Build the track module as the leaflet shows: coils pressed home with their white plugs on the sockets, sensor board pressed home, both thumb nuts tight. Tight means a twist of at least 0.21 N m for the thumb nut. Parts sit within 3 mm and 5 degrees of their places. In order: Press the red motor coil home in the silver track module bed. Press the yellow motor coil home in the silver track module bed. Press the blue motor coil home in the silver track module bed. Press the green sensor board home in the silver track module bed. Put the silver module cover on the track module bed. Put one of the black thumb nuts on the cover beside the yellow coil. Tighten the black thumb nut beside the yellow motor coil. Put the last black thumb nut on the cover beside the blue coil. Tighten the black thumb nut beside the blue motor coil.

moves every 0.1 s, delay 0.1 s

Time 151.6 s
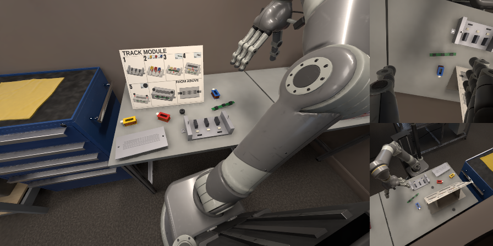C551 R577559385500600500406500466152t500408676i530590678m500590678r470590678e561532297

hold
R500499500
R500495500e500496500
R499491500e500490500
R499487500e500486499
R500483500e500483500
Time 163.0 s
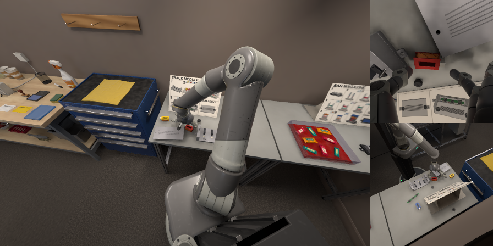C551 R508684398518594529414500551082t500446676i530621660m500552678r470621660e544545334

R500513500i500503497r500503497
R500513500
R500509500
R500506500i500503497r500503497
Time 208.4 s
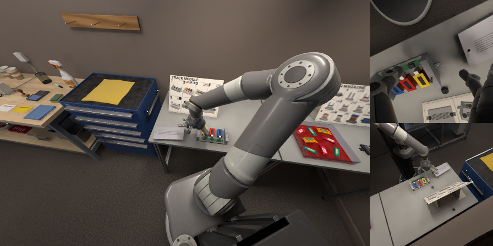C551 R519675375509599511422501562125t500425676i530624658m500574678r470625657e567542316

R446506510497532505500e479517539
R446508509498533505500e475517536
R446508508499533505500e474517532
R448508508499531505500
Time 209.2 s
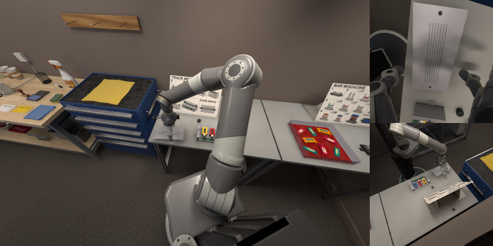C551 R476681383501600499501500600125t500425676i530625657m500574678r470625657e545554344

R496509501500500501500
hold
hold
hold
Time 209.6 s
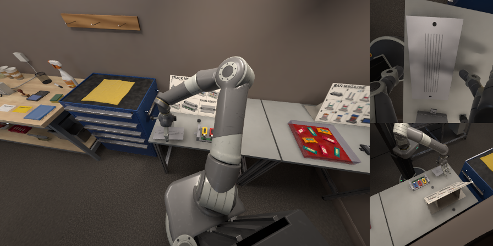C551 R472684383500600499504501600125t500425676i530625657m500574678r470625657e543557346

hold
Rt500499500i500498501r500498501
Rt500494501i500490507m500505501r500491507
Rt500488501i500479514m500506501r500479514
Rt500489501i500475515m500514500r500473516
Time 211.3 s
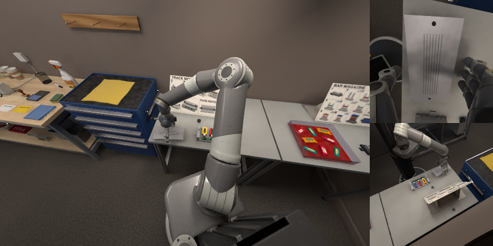C551 R472686384500600499504501600132t500421676i530577678m500577678r470577678e542558348

R499507500t500499500r500500499e501505504
R500505500t500508502i500495501m500495501r500497501e500503502
Rt500502500i500498500m500499500r500499500e500500501
Rt500508501i500496501m500496501r500496501
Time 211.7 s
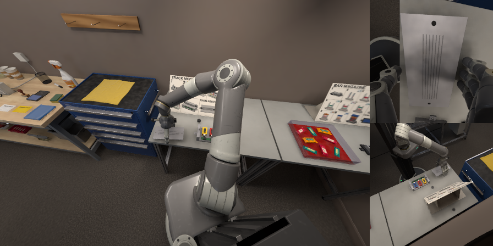C551 R472690384500600499504501600129t500422677i530574678m500574678r470575678e542560349

Rt500499499i500502500m500502500r500501500
Rt500498499
Rt500504499i500493499m500494499r500494499
Rt500511499i500490499m500490499r500490499
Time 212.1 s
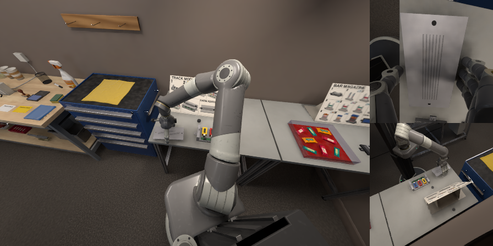C551 R472690384500600499504501600126t500425676i530573679m500574679r470574679e542560350

Rt500511499i500489499m500490499r500490499
Rt500508500i500495500m500495500r500495500
Rt500495500i500499500m500499500r500499500
Rt500504502i500495501m500495501r500495501
Rt500515502i500490501m500491501r500491501
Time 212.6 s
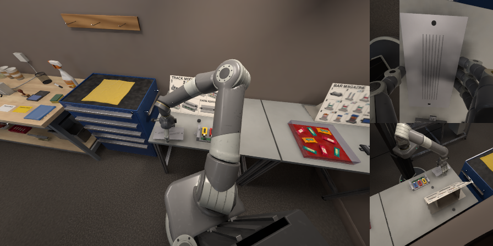C551 R472690384500600499504501600110t500431676i530564678m500565678r470565678e542560350

Rt500523501i500487501m500487501r500487501
hold
R500499500t500524499i500484500m500485500r500485500
R502494500
R507485500
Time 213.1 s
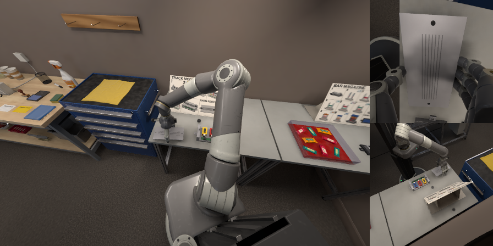C551 R472690384500600499504501600106t500433677i530562678m500562678r470562678e542560350

R517478501i500485500
R530474501e524484479
R540475503e530483474
R547477503e530484472
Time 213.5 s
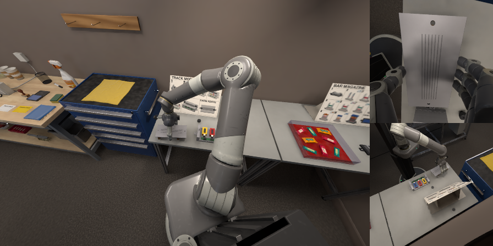C551 R479682384500600500504500600106t500432676i530561678m500562678r470562678e549554343

R551481503t500522500i500487500m500487500r500487500e529486471
R552485503m500488500e527488472
R553490502500502500500t500521500r500488500e525491473
R553493500500505500500e522493474
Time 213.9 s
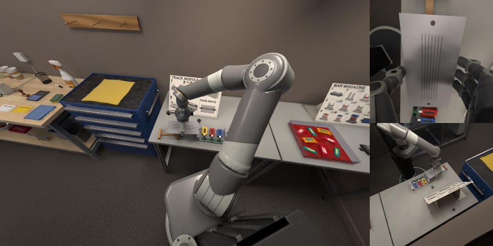C551 R501673385499600500504500600106t500432676i530562678m500562678r470562678e561548330

R554496496499507499500e520494474
R554496494499508499500e518494473
R554498494500506500500e518495474
R554499494500503500500e517497476
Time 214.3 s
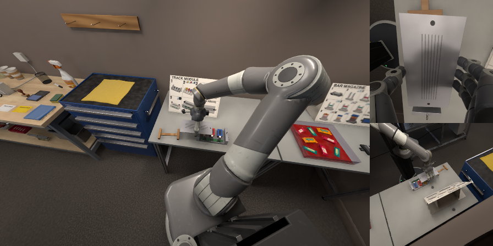C551 R525671384499600500513500599106t500432676i530561678m500561678r470561678e571545317

R550501495e515500480
R542502496e513502485
R530504497e509503491
R517508498t500520500i500488500m500489500r500489500e506503499
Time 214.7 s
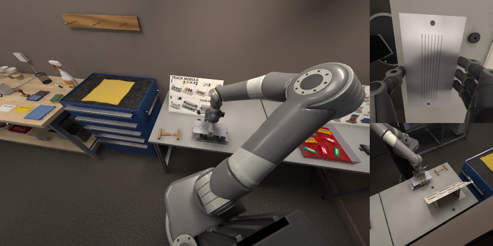C551 R547672382499600500516500599106t500432676i530561678m500561678r470561678e579545308

R506508498500500499500e503503503
hold
hold
R500498500i500489500
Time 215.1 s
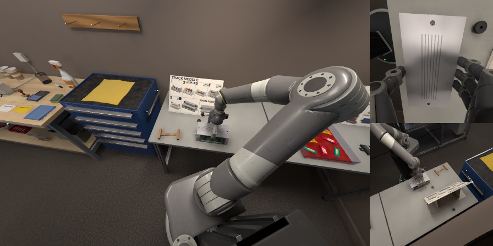C551 R551675381499600500516500599106t500432676i530561678m500561678r470561678e581546308

hold
R501500500
R501501501
R501502501
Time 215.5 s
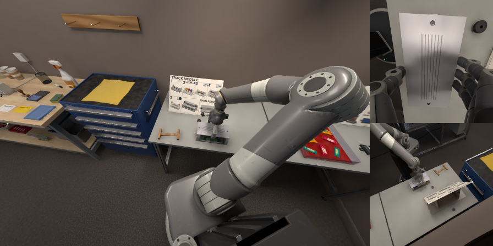C551 R552675381500600500516500599106t500432676i530561678m500561678r470561678e581546308

R501503501
R501504500
R500503499
R500504499
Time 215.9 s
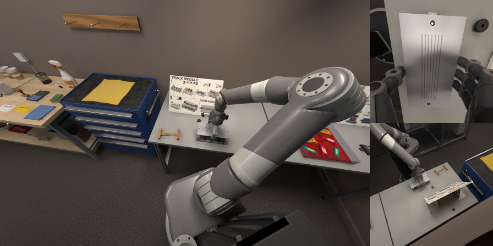C551 R552677381500600500516500599106t500432676i530561678m500561678r470561678e582547309

R500507499
R500508499
R500508500
R500506500
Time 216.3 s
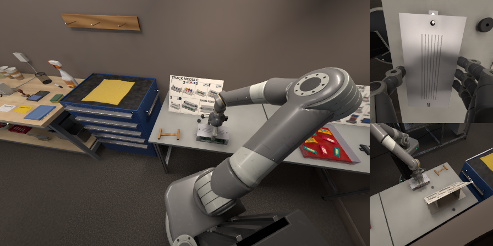C551 R552681381500600500516500599106t500432676i530561678m500561678r470561678e582548310

R500503500
R500501500
hold
hold
R500501500t500515502i500491501m500492501r500495501
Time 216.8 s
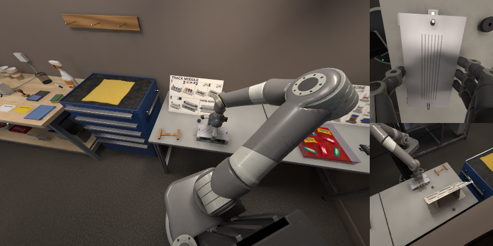C551 R552682381500600500516500599106t500432676i530561678m500561678r470561678e582549312

Rt500504503i500500502m500500502r500507501
Rt500488503i500515503m500515503r500538495
Rt500478500i500521501m500521501r500553485
Rt500478498i500524498m500524498r500544483
Rt500489498r500525485
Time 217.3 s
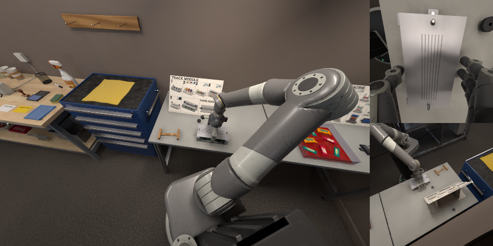C551 R552682381500600500516500599131t500421679i530575681m500575681r470596675e582549312

Rt500496499i500508498m500508498r500514490
Rt500496499
Rt500497499
R499493500500497500500t500508500i500492500m500492500
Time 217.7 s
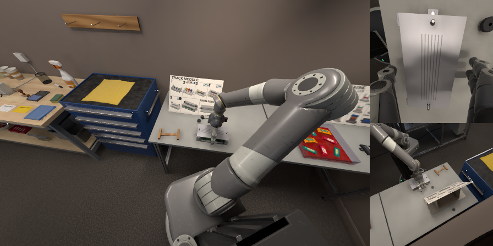C551 R552682381500600500516500599152t500409676i530590678m500590678r470624658e582549312

R499480501500492500500t500512500i500488500m500488500
R496474505500485500500t500511499i500489499m500489499e499495490
R492477511500479500500t500508499i500490499m500490499e502501498
R488484520499472500500t500507500i500489500m500489500e503507509
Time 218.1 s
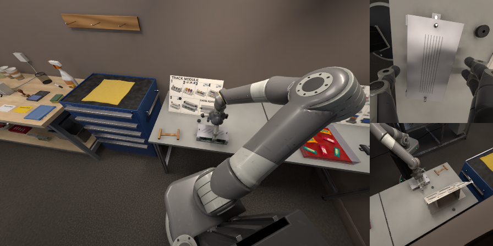C551 R551675382500600500503500600136t500419677i530578678m500578678r470625657e582547309

R484489528499467500500t500507500i500488500m500488500e503513520
R481494531500465500500t500507499i500487500m500488500e502517527
R480499533500464500500t500507499i500488500m500488500
R481502533500463500500t500508500i500488500m500488500
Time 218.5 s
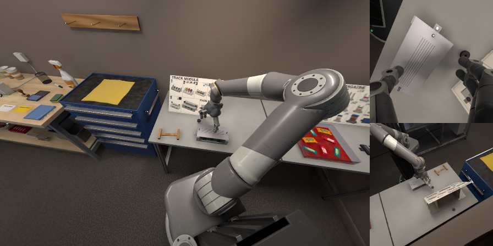C551 R545670393500600500456500590114t500427676i530564678m500564678r470625657e583552316

R481504534501463500500t500508500i500488500m500488500
R481508533501464500500t500510500i500488500m500488500e496523531
R482512531501464500500t500510500i500488500m500488500e495525531
R484516527501466500500t500511500i500488500m500488500e494523527
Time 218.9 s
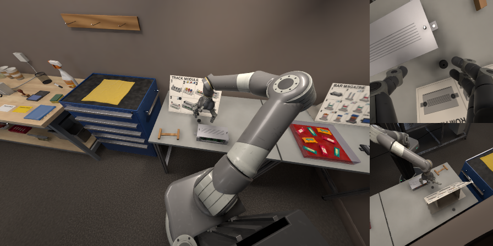C551 R536672408500600499415500552091t500436676i530549678m500550678r470625657e581561330

R487519520501469500500t500511500i500488500m500488500e494521523
R492521513501476500500t500510500i500489500m500489500e497518517
R497521506501484500500t500511500i500495500m500495500e500515511
R500516502501490500500t500512500i500497500m500496500
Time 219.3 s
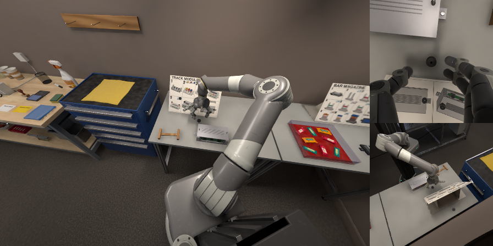C551 R531680417500600499400500508064t500448676i530535678m500535678r470625657e579571341

R500507500t500512500
Rt500512500
Rt500504499i500495499m500495499r500499501
Rt500503500i500499500m500499500r500500499
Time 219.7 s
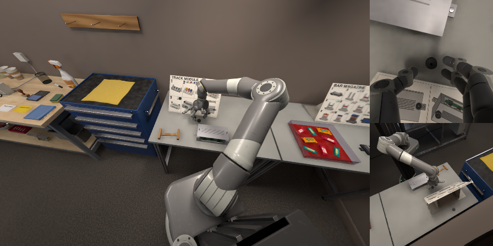C551 R530684418500600500400500499048t500461676i530532678m500532678r470625657e579573342

R500503500t500505499i500497500m500497500r500499500
R500509499t500512497i500493498m500493498r500495504
R500514499t500502500i500501500m500502500r500501499
R500514500
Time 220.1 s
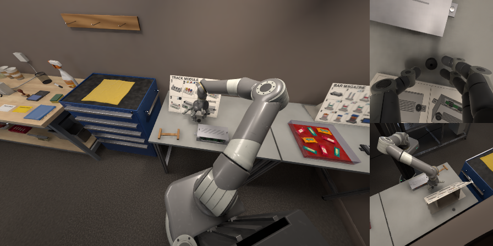C551 R530686417500600500400500499037t500467675i530528677m500528677r470623658e580574343

R499511500
R499507500
R499504500
hold
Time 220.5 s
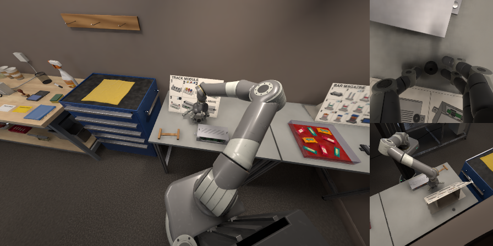C551 R530691417500600500400500499041t500467676i530531678m500531678r470624657e579576344

hold
hold
Rt500508500i500493500m500492500
Rt500512500i500489500m500489500
Rt500512500i500489500m500488500
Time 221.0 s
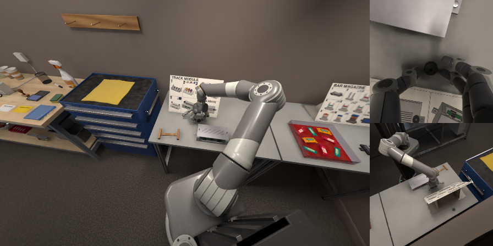C551 R530691417500600500400500499035t500470676i530527678m500528678r470624657e579577345

Rt500511500i500489500m500489500
Rt500505498i500497499m500496499r500499502
Rt500512495i500493497m500490496r500496503
Rt500519491i500489494m500483492r500493506
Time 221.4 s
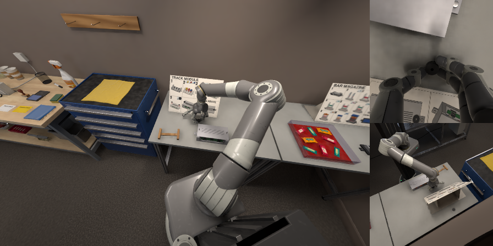C551 R530691417500600500400500499021t500478676i530517677m500522679r470624657e579577345

Rm500482492r500492506
Rt500519492i500489496m500479492r500492506
Rt500517494i500492498m500481494r500492506
R500494499500497500500t500512496i500495499m500484495r500492505
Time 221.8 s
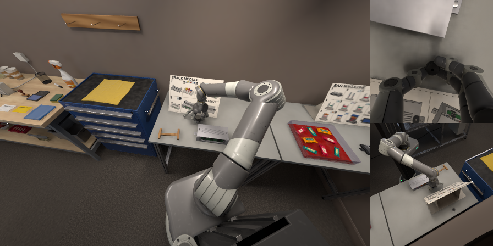C551 R530691417500600500400500499018t500480675i530514675m500522678r470615665e579577345

R500484498500493500500r500492505
R501473493500487500500r500492505e504487488
R502466486500478500500t500514495i500494498m500483494r500492505e507481481
R502465475500472500500t500516494i500492497m500482493r500492504e508476475
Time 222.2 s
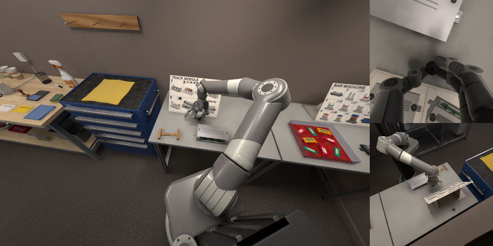C551 R530683415500600500401500484019t500480675i530514676m500522678r470605671e580573341

R499467466500469500500t500518492i500491496m500480492r500491504e509474470
R495474459500468500500t500519492i500490496m500479492e509477469
R492482456499468500500r500496502e508481471
R491490458499470500500e507486476
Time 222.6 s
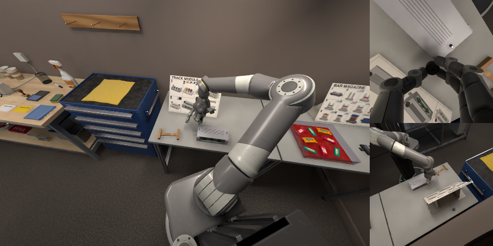C551 R529670399500600501420501440015t500481675i530514676m500519677r470595675e584562329

R490497463499475500500e506492483
R492504474499482500500i500489496m500485494e505498492
R496511487499490500500e503503500
R498511495499496500500e502505504
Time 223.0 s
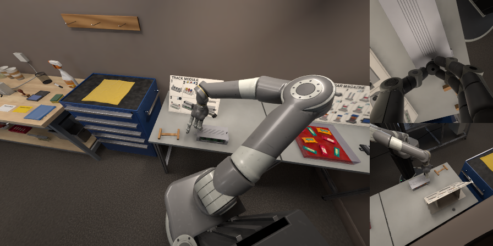C551 R526670386500600501445501417013t500481674i530514676m500518677r470594676e587558320

Rt500515494i500491497m500486495
Rt500511496i500494498m500489496r500499501
R500500500
hold
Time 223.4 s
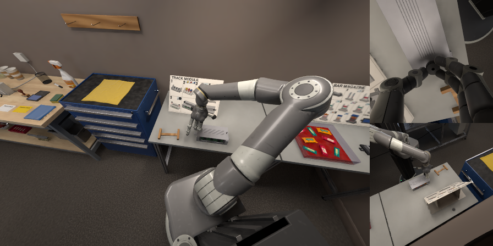C551 R525672385500600500446500416014t500481675i530515676m500518677r470594676e587559321

Rr500501500
R500500500500500501500
R502499502499500507500
R503498504499500512500
